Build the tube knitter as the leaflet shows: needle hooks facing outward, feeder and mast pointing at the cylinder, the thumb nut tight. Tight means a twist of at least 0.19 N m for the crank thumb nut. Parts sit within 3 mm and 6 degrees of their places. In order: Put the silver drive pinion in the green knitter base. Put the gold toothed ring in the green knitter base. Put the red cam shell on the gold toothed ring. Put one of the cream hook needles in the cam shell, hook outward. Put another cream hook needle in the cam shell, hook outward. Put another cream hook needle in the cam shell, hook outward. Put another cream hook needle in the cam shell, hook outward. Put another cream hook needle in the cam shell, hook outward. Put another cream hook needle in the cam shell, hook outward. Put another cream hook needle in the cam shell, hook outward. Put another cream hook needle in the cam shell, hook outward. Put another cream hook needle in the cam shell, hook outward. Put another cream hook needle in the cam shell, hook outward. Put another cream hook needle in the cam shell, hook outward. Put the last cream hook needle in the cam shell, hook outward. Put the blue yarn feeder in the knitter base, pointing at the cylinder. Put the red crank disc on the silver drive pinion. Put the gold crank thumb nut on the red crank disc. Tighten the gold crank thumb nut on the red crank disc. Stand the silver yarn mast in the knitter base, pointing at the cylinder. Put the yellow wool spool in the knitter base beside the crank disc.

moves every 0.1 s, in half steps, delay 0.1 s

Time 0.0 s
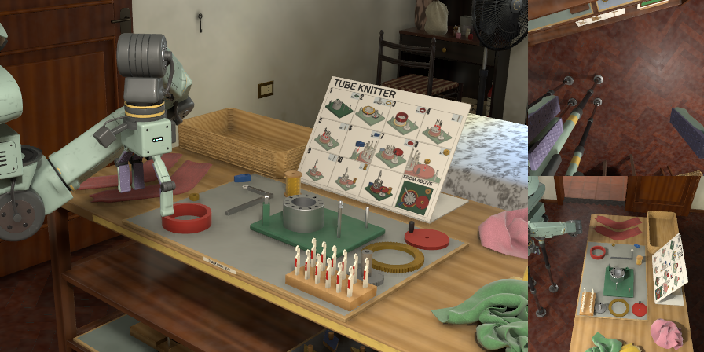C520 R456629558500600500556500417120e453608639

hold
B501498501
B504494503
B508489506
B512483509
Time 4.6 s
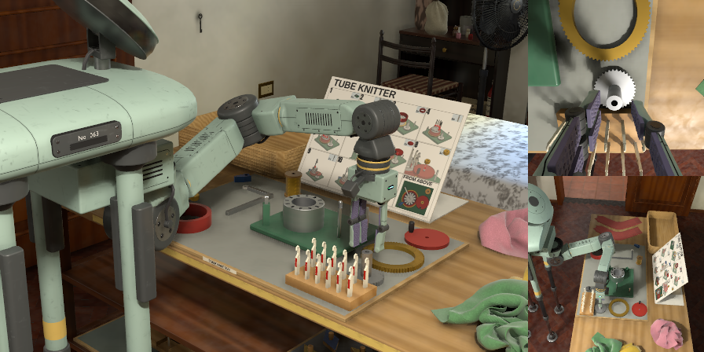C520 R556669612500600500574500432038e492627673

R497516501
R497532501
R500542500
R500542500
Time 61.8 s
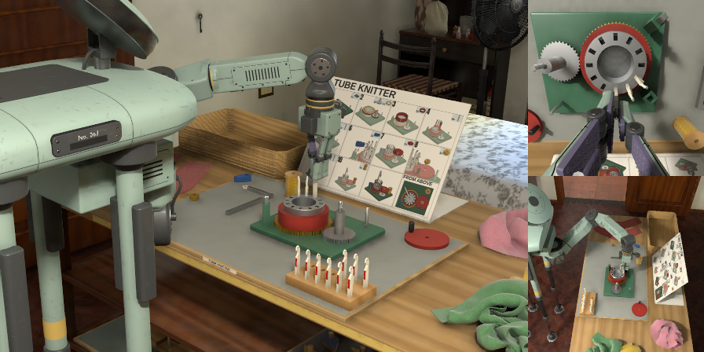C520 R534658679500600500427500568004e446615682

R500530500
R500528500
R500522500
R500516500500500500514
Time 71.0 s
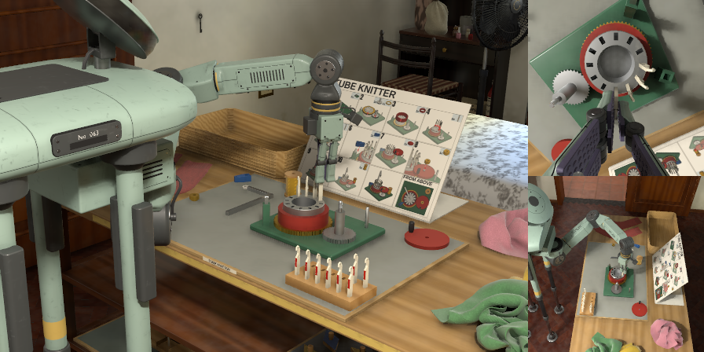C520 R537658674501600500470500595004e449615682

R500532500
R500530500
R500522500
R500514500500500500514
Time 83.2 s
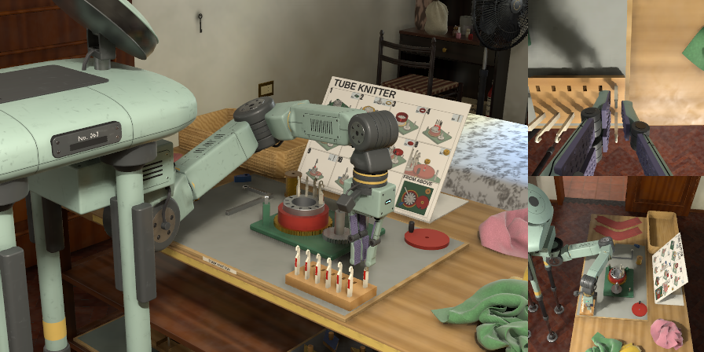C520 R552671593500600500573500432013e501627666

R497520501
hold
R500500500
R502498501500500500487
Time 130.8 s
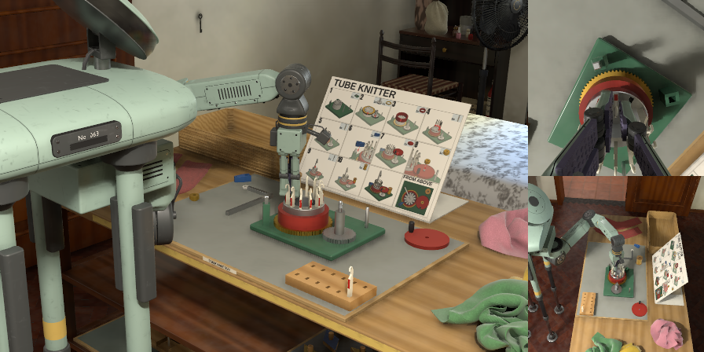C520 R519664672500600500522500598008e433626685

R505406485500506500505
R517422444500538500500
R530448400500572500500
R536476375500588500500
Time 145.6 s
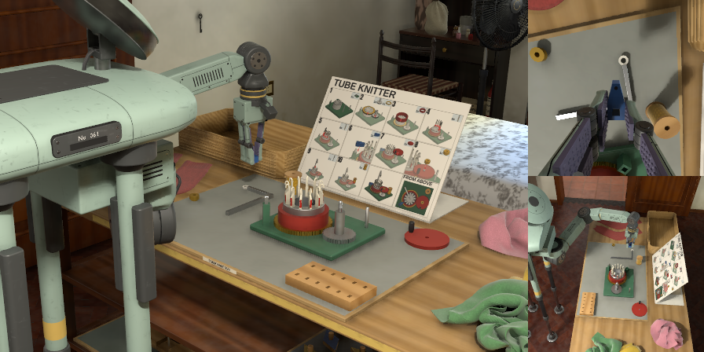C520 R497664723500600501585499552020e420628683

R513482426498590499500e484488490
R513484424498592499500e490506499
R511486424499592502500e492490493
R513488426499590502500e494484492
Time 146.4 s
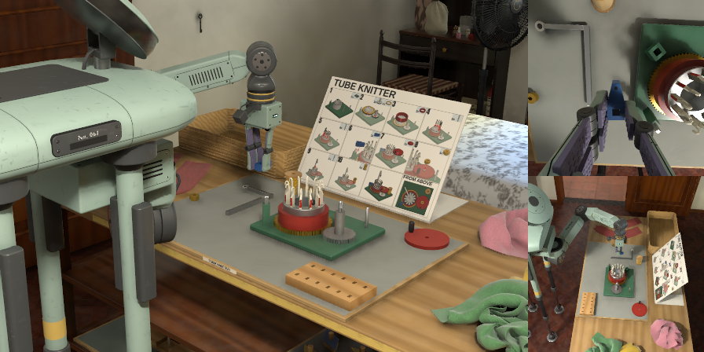C520 R502658691501600501570500429020e416624680

R513502424500590500500
R513512426498586499500
R511528436497562501500
R508536452497534501500
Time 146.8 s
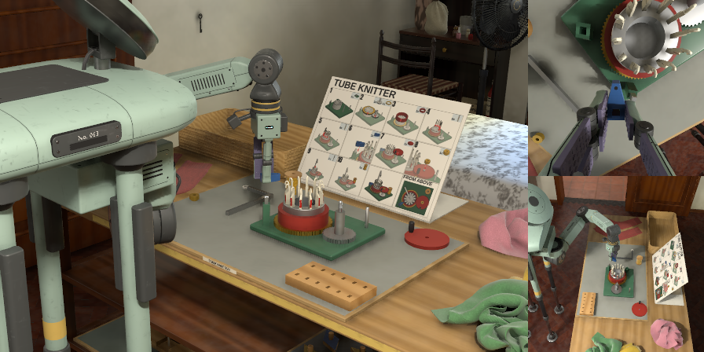C520 R505659675500600500514500401020e419626682

R503526473500514500500
R501510492
hold
hold
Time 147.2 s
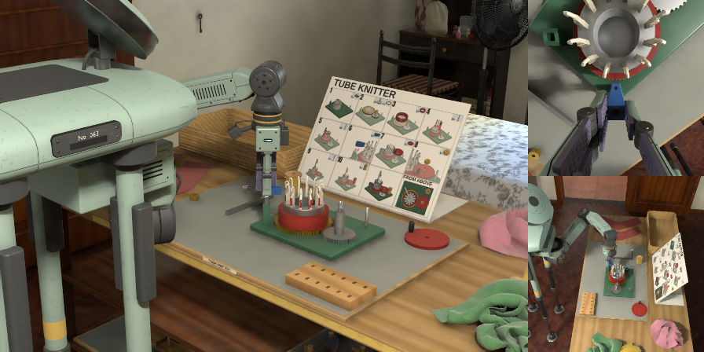C520 R505664670500600500504500400020e420629683

hold
R500504500
R500510500
R500512500
R500510500
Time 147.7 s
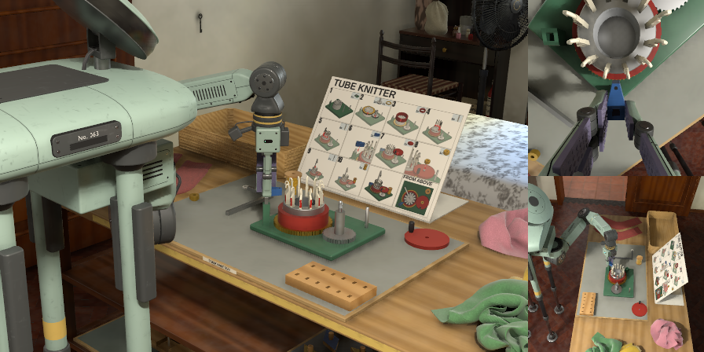C520 R505665670500600500504500400020e420630684

R500508500
R500508500
hold
R500502500
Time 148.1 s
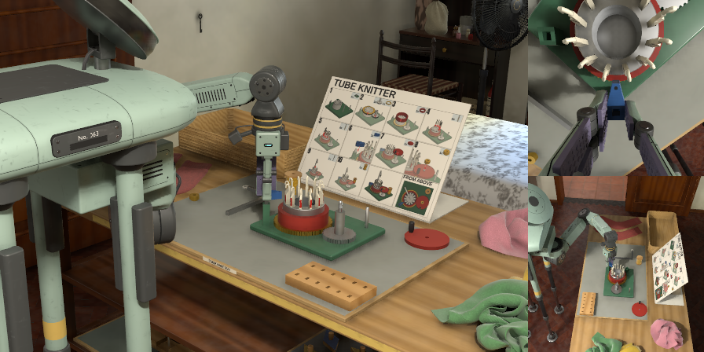C520 R505667670500600500504500400020e420631684

hold
hold
R500508500
R500516500
R500516500
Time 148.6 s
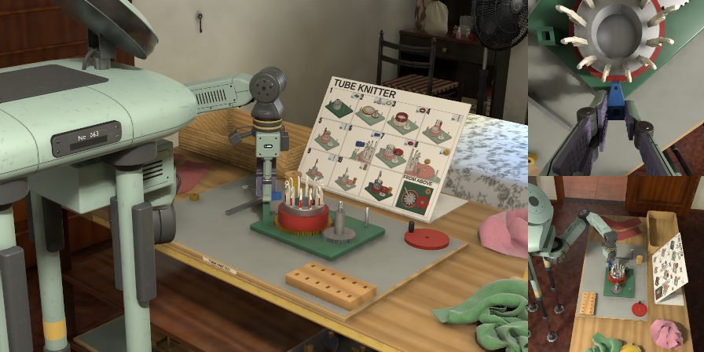C520 R505668670500600500504500400020e420632684

R500510500500500500515
R500504500500500500508
hold
hold
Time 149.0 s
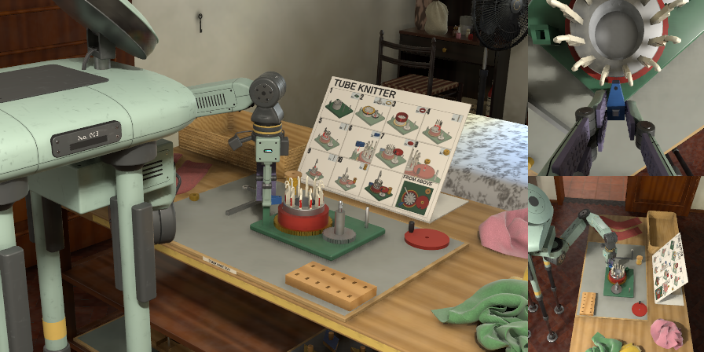C520 R505670670500600500504500400025e419633684

hold
hold
R500468500
R504434499e511458491
R522408497
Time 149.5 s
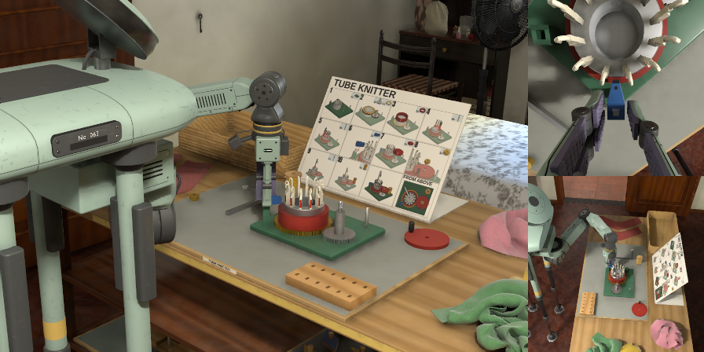C520 R505668670500600500504500400028e420632684

R546406495500498500540
R583430492500494500540
R614466488500492500540
R632494486500492500540e624466496
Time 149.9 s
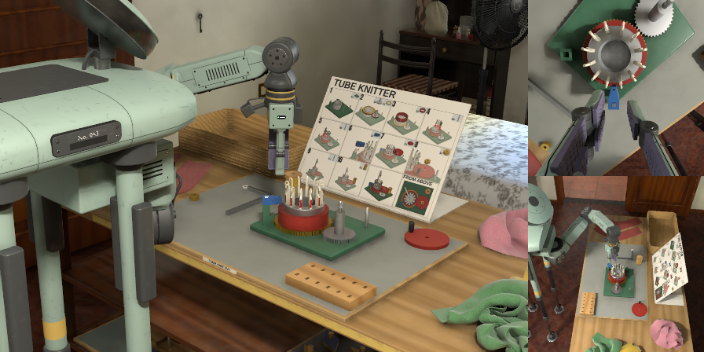C520 R515650669500600500506500400028e431620683

R634512486500492500540
R631526488501494498540
R629534487501494498540
R627540486501492498540
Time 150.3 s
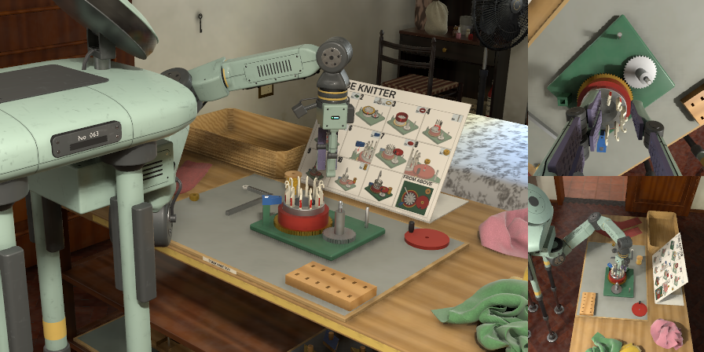C520 R543651666499600499512499401040e458616681

R627546486501492498540
R625552488503492497540
R625560488503492497540
R618568488501492498535
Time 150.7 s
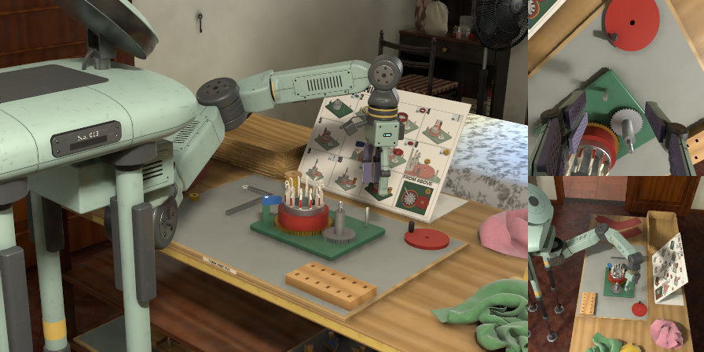C520 R570660663499600499517499401075e483620675

R609574489501492498500
R583576492
R554570495503498497500
R528546497
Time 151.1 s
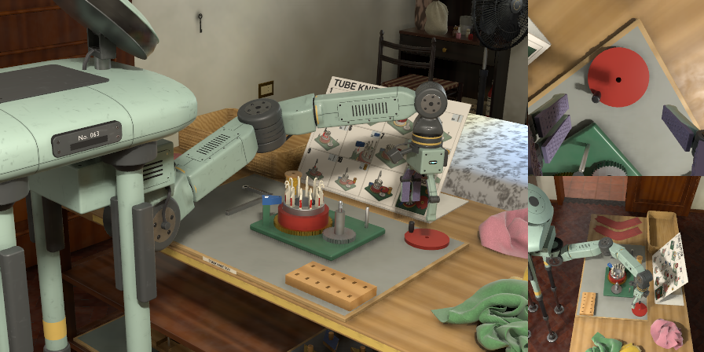C520 R592674660499600499522499402110e504629665

R511518499
hold
hold
hold
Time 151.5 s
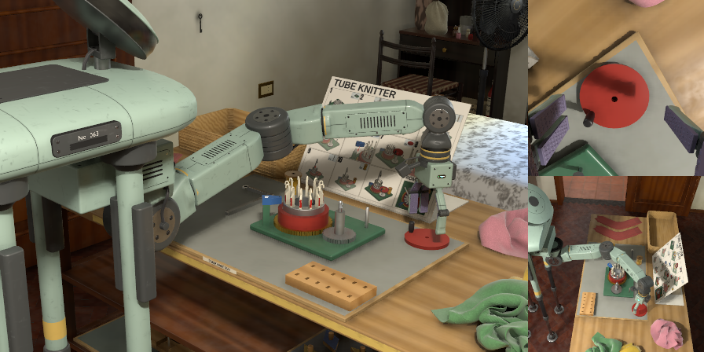C520 R596680660500600500522500402110e506632664

hold
R499508502
R501516503
R501530503
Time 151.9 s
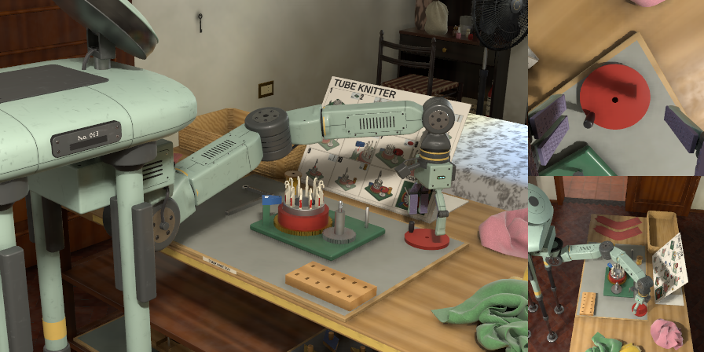C520 R595681660500600500522500402110e506632664

R500542500
R500540500
R500528500
R500516500
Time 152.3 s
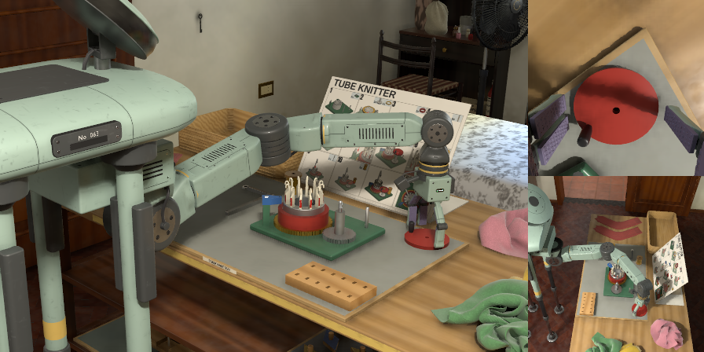C520 R596688660500600500522500402110e506635665

hold
hold
R501500498500500500460
R501500498500500500460
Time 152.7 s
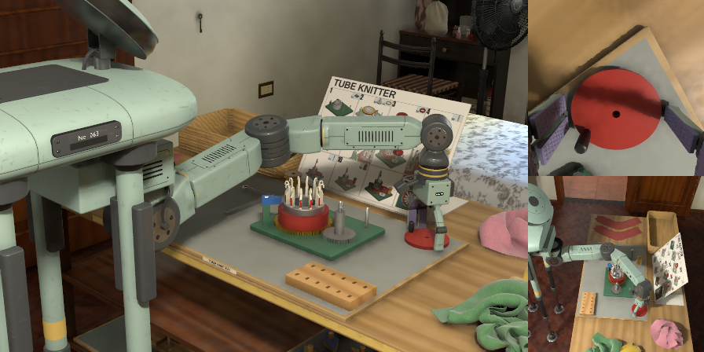C520 R596690660500600500522500402110e506636666

R500500500500500500460
R500500500500500500460
R500500500500500500460
R500500500500500500490
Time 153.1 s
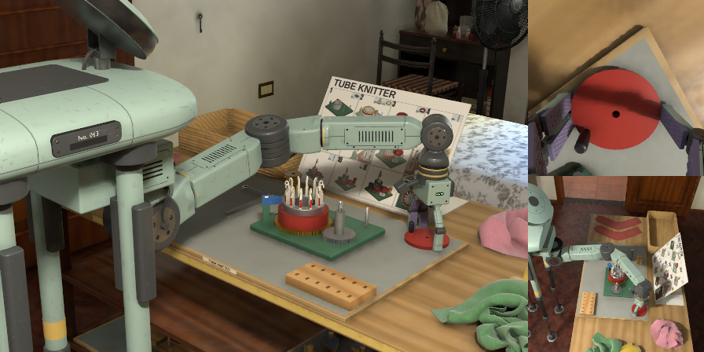C520 R596690660500600500522500402099e506636666

R500500500500500500490
R500500500500500500490
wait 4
R497466501500494500500
R490430499500484500500
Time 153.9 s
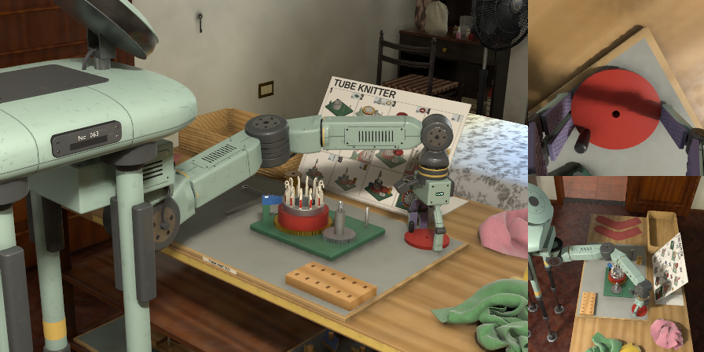C520 R596690660500600500522500402099e506636666

R464406494500454500500
R436406491500424500500e444434521
R413414489500408500500
R401428487497406501500
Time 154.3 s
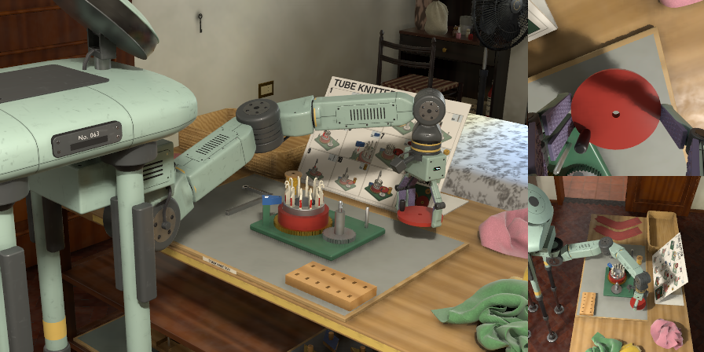C520 R588673659501600501553500415099e499626668

R393440485497406503500e410460535
R387448485497404503500e405466531
R383464483497406501500e402484532
R385480484497410501500e401490530
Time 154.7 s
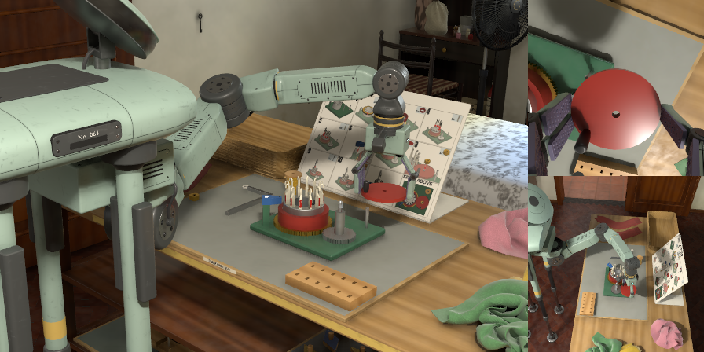C520 R566659656501600500595499468099e479615675

R406510489499430504500e421504526
R437532491499456504500e453530526
R468530495497478501500e479532518
Re494514506
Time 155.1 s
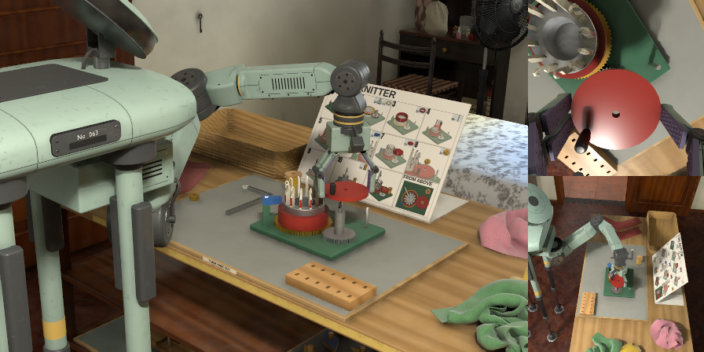C520 R547660653501600501598499519099e462617681

hold
hold
hold
R500504500
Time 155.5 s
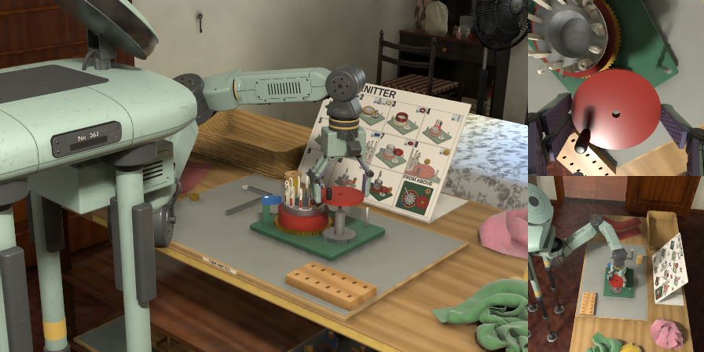C520 R545662653500600500597500522099e461619682

R500508500
R499510502
R499510502
R500508500
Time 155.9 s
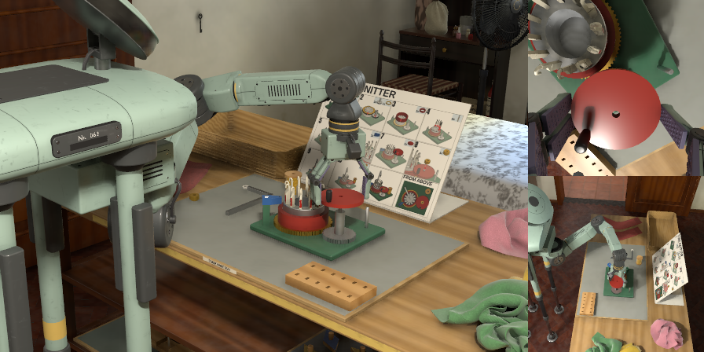C520 R545663653501600500597500522099e461619682

R501508498
hold
hold
hold
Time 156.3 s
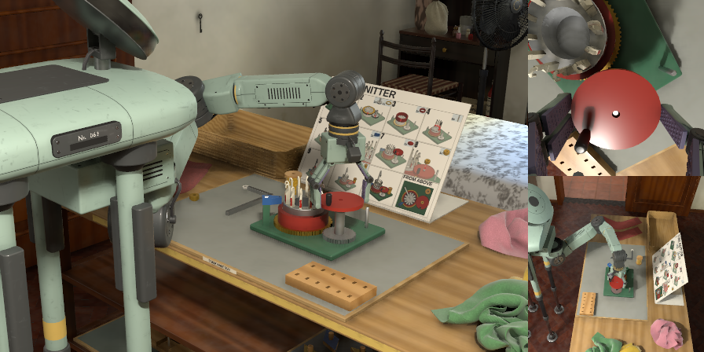C520 R545665653500600500597500522099e461620683

hold
R500514500
R500526500
R500524500
R499516502500500500514
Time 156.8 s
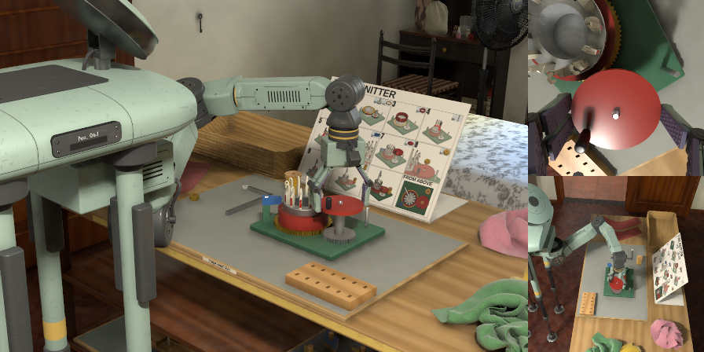C520 R545668653501600500597500522099e461621683

R499518502499500502508
hold
hold
hold
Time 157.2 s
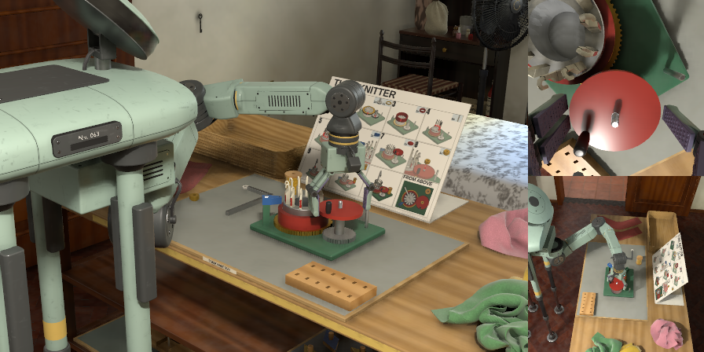C520 R545670654500600499597500522107e461622683

hold
R500474500
R500444500
R500422500
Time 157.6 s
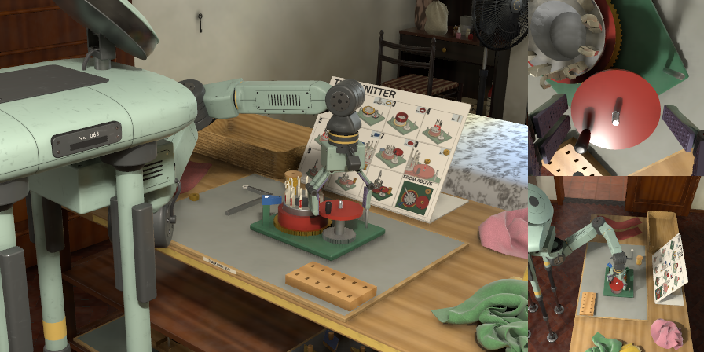C520 R545668654500600499597500522107e461622683

R495414502
R471424522500494500500
R443444544502486501460
R418476561502478501460
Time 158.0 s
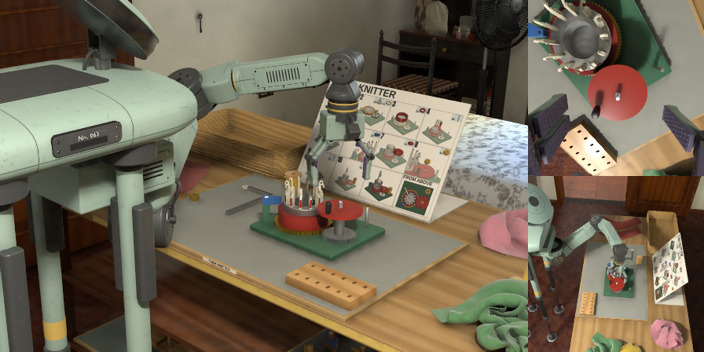C520 R543651655500600500597500524107e459615680

R404502571500474500460
R398518575499470502460
R401524574499470502460
R401526574499470502460
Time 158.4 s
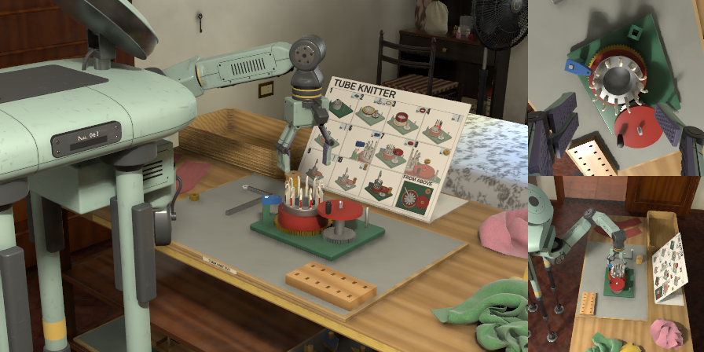C520 R524650670501600500591499541087e438616682

R401528572499470502460
R401530574499470502467
R401532572500470500500
R399536573502468501500e410514465
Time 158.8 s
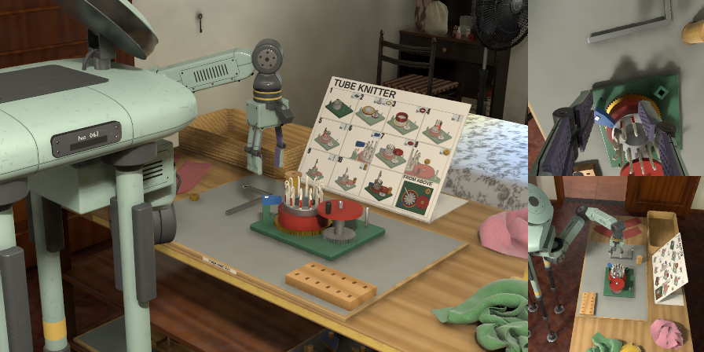C520 R503656685500600500580500560051e417623680

R404536571501470503500e421490454
R406538571499470502500e432498458
R407544570500470500500
R405552569502470501500
